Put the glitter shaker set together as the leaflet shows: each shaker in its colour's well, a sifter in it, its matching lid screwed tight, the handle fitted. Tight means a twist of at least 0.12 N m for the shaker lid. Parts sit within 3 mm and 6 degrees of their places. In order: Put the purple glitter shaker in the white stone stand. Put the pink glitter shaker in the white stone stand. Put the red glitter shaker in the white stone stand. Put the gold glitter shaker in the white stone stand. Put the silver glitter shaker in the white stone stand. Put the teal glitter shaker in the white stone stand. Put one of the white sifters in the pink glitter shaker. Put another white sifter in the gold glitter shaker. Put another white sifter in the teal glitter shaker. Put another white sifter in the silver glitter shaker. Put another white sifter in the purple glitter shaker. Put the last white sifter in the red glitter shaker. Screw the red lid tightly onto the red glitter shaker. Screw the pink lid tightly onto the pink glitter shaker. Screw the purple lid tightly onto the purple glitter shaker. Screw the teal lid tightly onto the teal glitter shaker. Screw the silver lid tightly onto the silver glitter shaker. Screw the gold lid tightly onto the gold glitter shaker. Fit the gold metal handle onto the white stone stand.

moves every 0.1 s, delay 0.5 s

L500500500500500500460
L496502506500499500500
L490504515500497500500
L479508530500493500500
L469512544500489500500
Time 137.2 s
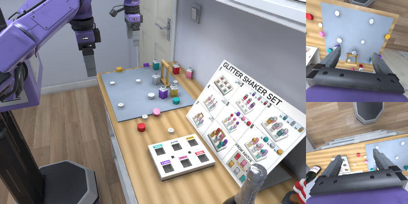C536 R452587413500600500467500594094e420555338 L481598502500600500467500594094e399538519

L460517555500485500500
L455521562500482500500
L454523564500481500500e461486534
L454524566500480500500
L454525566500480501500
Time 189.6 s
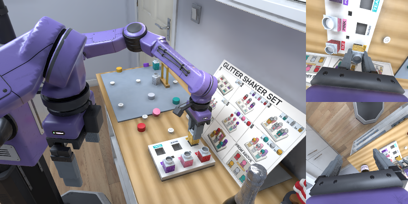C536 R470587318500600500510500600094e410555263 L543648396499600500468500595031e488577458

L500506501
L500506500
L499507500
L500507500
L500508500
hold
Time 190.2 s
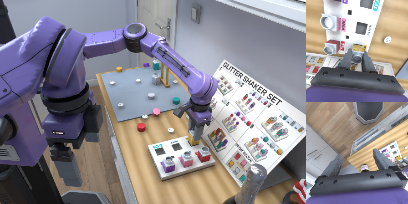C536 R470587318500600500510500600094e410555263 L543649397499600500468500595031e488578458

L501504500
hold
hold
L500502500
L500504500
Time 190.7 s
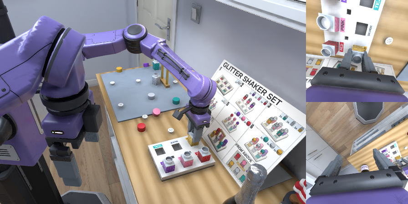C536 R470587318500600500510500600094e410555263 L543652397499600500468500595031e488579458

L500506500
L500505500
L500504500
hold
hold
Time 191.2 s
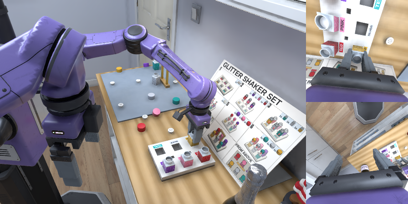C536 R470587318500600500510500600094e410555263 L543653397499600500468500595031e488579458

hold
L500502500500500501515
hold
hold
hold
L500497500
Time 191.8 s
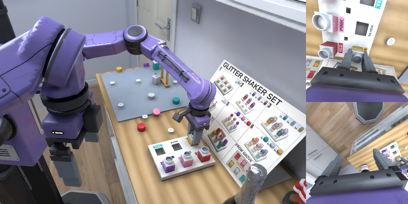C536 R470587318500600500510500600094e410555263 L543654397500600500468500595031e489579458

L500488500
L500477501e497491506
L499467504500500499500
L497463511500499498508
L493467527500497497500
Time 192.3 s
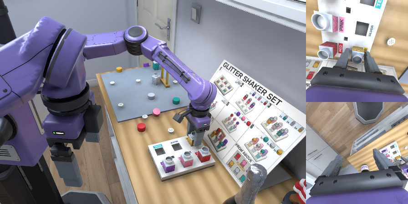C536 R470587318500600500510500600094e410555263 L543655397499600500468500595046e489580457

L488475545501495497500e485480546
L482484561502493496500e478484560
L478491572503492495500e472488566
L475496578503491495500e465492569
L474500581503490494500e460498568
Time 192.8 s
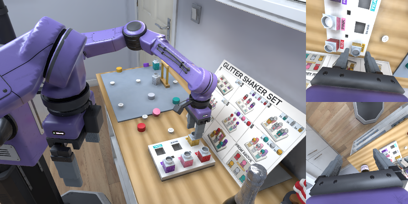C536 R470587318500600500510500600094e410555263 L543643399501600500467500595054e487574462

L474503581503490494500e455503565
L474504581504490494500e451509561
L475504581504489494500e448514556
L475504582505489494500e445519551
L476504582505489494500e442524546
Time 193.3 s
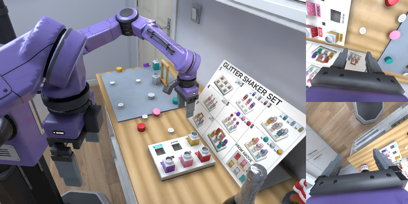C536 R470587318500600500510500600094e410555263 L535639427508600503457501590054e476569487

L477504582505489495500e441530540
L477504583505489495500
L478503583506490495500
L478503583506490495500
L478503581506491495500
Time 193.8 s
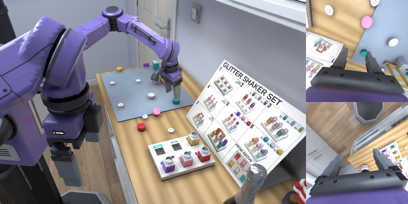C536 R470587318500600500510500600094e410555263 L526640459517598510445501584054e455574510

L478503575505491496500
L479503567504492497500
L482502554504494498500
L486501540503496499500
L491500525
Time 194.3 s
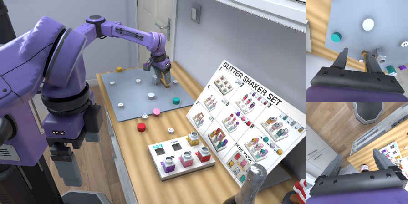C536 R470587318500600500510500600094e410555263 L517641491522596518434501575054e431589521

hold
L498500505501499500500
hold
hold
hold
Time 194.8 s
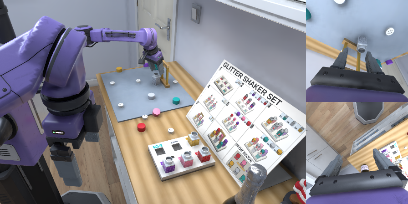C536 R470587318500600500510500600094e410555263 L511642511524594524429500570054e417598522

L500508500
L499516500500501500500
L499525500
L499529500
L499528499
L499523499
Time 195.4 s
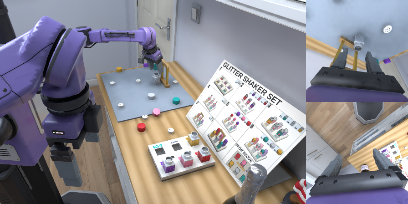C536 R470587318500600500510500600094e410555263 L510642513524594525428500570054e417599522

L499515500
hold
hold
L500500500500500500460
L500500500500500500460
